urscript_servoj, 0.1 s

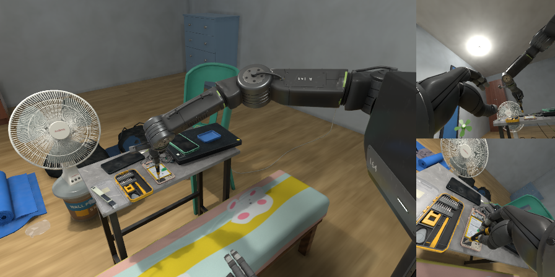R joints 90 17 -121 49 69 -74 103, 681 -270 98, -1 -7 -100, 47 -88 5, 5, tips 13 31 104, 20 48 105, 4 49 104, -8 36 46, -19 35 42. L joints -9 42 -37 109 25 38 26, 399 83 110, 53 -82 -19, -42 -7 -90, 41, tips 12 -13 105, 20 -66 106, 5 -66 105, -8 -34 55, -18 -33 50. Torso joints 550. Camera 416 414 602, 11 -86 -50, -99 -12 0
servoj([1.5668, 0.3033, -2.1129, 0.8487, 1.2114, -1.2892, 1.7946]) # right
rq_move(238) # right
set_thumb([0.013, 0.031, 0.104]) # right
set_index([0.020, 0.048, 0.105]) # right
set_middle([0.004, 0.049, 0.104]) # right
set_ring([-0.008, 0.036, 0.046]) # right
set_little([-0.019, 0.035, 0.042]) # right
servoj([-0.1519, 0.7250, -0.6466, 1.9017, 0.4443, 0.6582, 0.4511]) # left
rq_move(126) # left
set_thumb([0.012, -0.013, 0.105]) # left
set_index([0.020, -0.066, 0.106]) # left
set_middle([0.005, -0.066, 0.105]) # left
set_ring([-0.008, -0.034, 0.055]) # left
set_little([-0.018, -0.033, 0.050]) # left
set_torso([0.550])

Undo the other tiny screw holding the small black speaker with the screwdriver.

servoj([1.5634, 0.3023, -2.1132, 0.8453, 1.2118, -1.2870, 1.7937]) # right
rq_move(255) # right
set_thumb([0.015, 0.049, 0.096]) # right
set_index([0.018, 0.039, 0.101]) # right
set_middle([0.005, 0.040, 0.100]) # right
set_ring([-0.008, 0.035, 0.047]) # right
set_little([-0.018, 0.035, 0.042]) # right
servoj([-0.1516, 0.7249, -0.6466, 1.9019, 0.4444, 0.6574, 0.4511]) # left
set_little([-0.018, -0.033, 0.049]) # left
